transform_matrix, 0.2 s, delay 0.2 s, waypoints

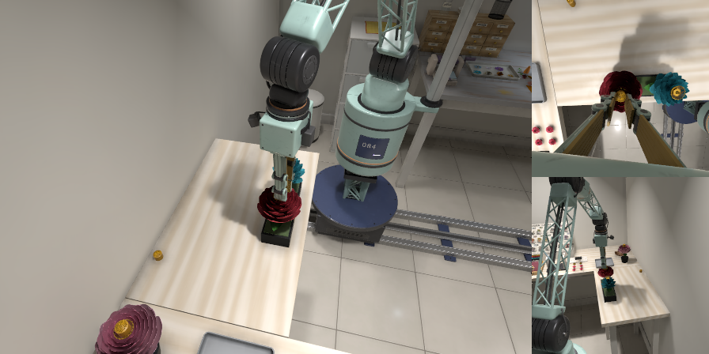R 726 -294 197, 0 0 -100, -98 18 0, 24. Base. Camera 1278 -208 788, -69 -17 -70, -23 97 0
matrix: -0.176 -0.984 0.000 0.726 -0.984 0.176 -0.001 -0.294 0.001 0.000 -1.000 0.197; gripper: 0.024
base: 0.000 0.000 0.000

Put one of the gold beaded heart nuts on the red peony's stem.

matrix: -0.461 -0.888 0.000 0.729 -0.888 0.461 -0.001 -0.296 0.000 0.000 -1.000 0.195; gripper: 0.018
